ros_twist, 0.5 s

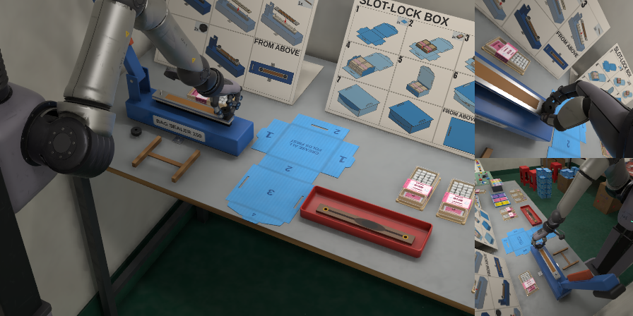R 541 -172 95, 1 0 -100, 96 -27 0, 18, tips 12 24 104, 20 55 105, 5 53 105, -8 37 47. Camera -685 -938 1239, 64 38 -67, 49 -87 -3

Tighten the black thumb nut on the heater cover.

twist: {linear: {x: 0.001, y: 0.002, z: 0.001}, angular: {x: 0.00, y: 0.00, z: 0.00}}
gripper: {position: 0.033}
thumb: {thumb_x: -0.006, thumb_y: -0.035, thumb_z: 0.005}
index: {index_x: 0.002, index_y: 0.024, index_z: 0.002}
middle: {middle_x: 0.000, middle_y: 0.025, middle_z: 0.003}
ring: {ring_x: 0.000, ring_y: -0.002, ring_z: 0.006}
